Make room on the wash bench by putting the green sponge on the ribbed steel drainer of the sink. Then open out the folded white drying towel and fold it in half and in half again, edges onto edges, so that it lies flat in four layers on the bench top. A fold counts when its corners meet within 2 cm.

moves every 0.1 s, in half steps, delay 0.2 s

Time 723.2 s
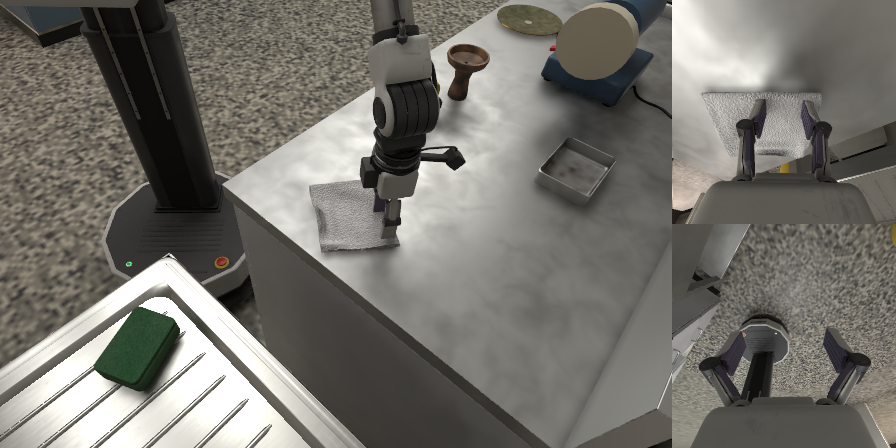C551 R318621320500600500400500496096e315520385 L523641363500600501515501401046e502530415

hold
hold
hold
hold
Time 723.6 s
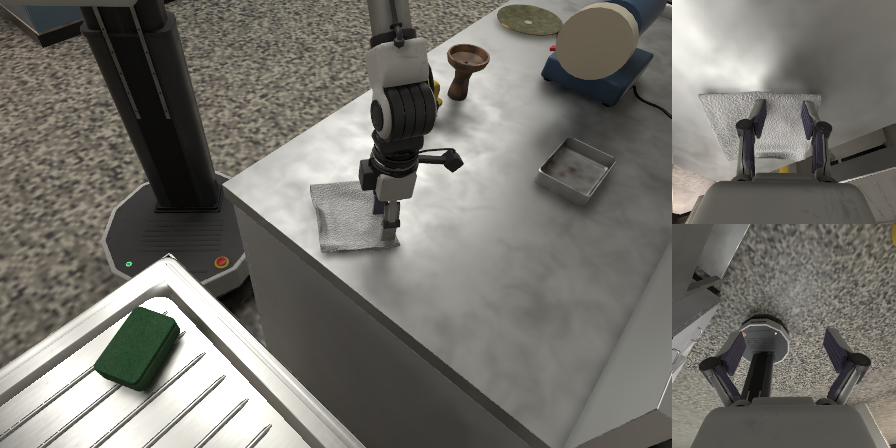C551 R318621320500600500400500496096e315521385 L523641363500600500515500401046e502531415

hold
L499474502502500501510
L499442497502500501525
L501416480
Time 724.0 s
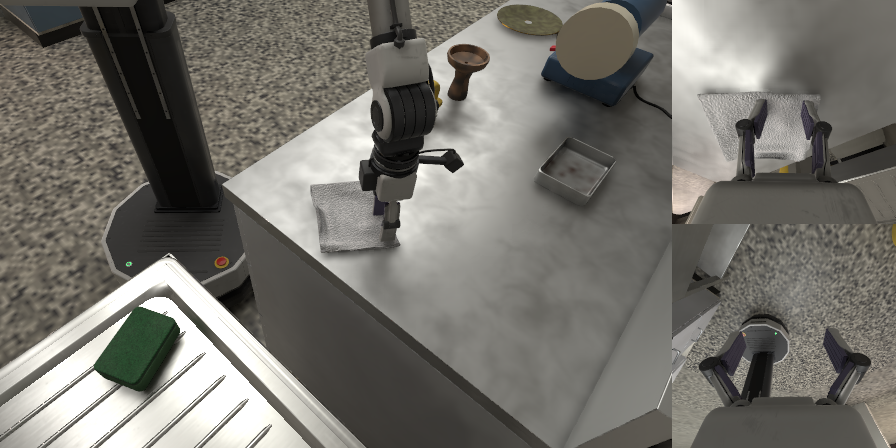C551 R318621320500600500400500496096e315521385 L523640362500600500515500401052e502530416

L502404468500500500514
L503404453
L507412445501500498514
L507424445
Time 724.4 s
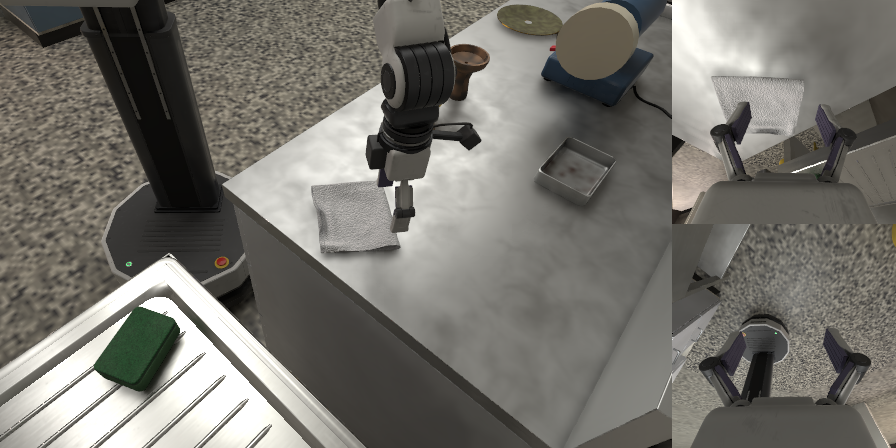C551 R318621320500600500400500496096e315520385 L524624357500600499515499401086e501523418

L504440455
L502462474
hold
L498498504
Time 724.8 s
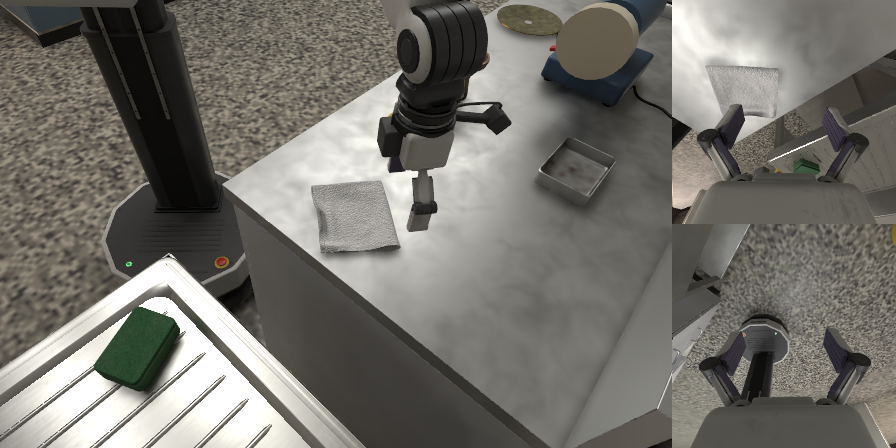C551 R318621320500600500400500496096e315521385 L526609346501600500515500401096e495522413

hold
hold
hold
hold
hold
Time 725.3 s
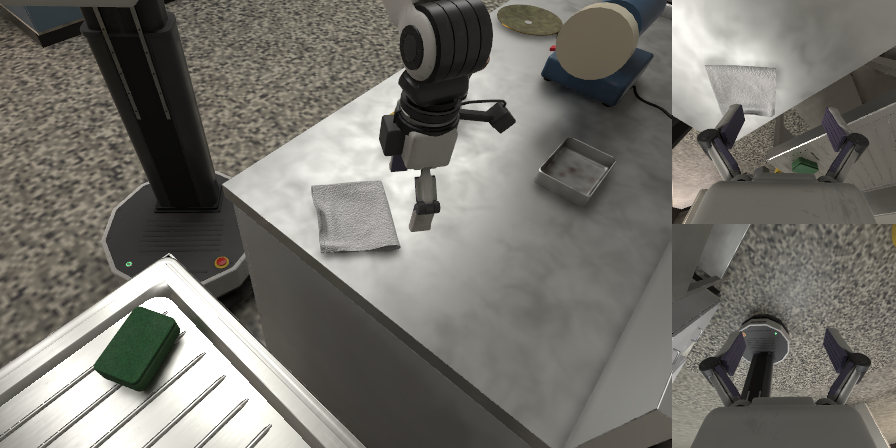C551 R318621320500600500400500496096e315520385 L526609346501600500515500401096e494522412

hold
hold
hold
hold
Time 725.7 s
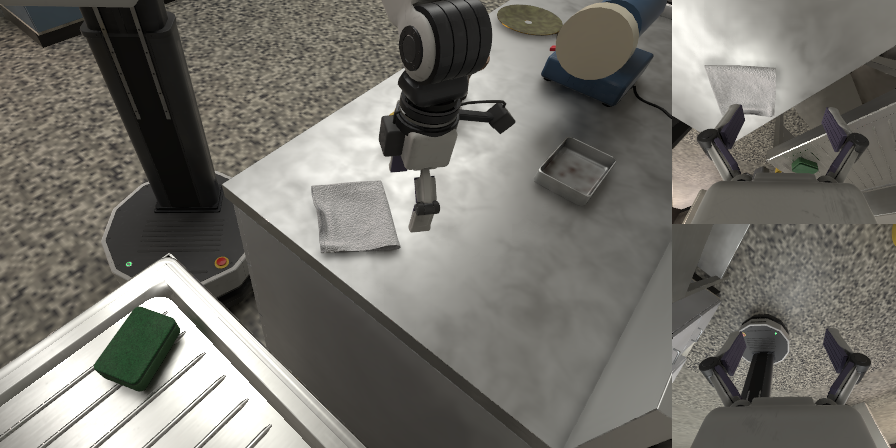C551 R318621320500600500400500496096e315520385 L526609346501600500515500401096e494522412

hold
hold
hold
hold
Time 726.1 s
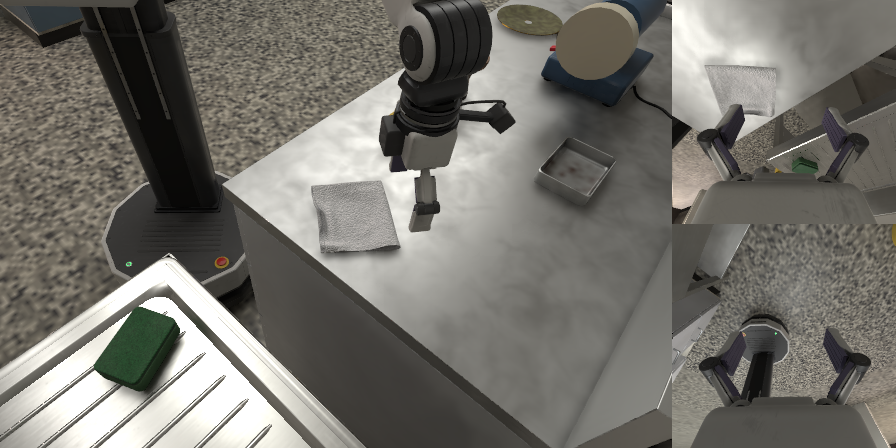C551 R318621320500600500400500496096e315520385 L526609346501600500515500401096e494522412

done
